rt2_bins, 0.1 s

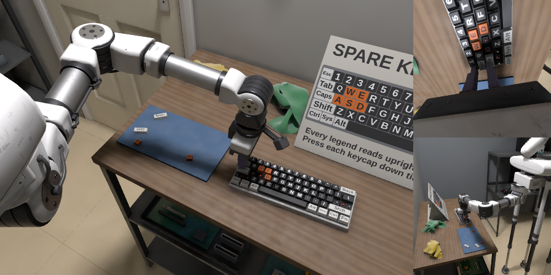R 638 -209 863, 0 7 -100, -100 -3 0, 20. Base. Camera 131 -406 1571, 56 34 -75, 46 -88 -5

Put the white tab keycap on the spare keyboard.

0 128 127 128 127 128 128 209 128 128 128
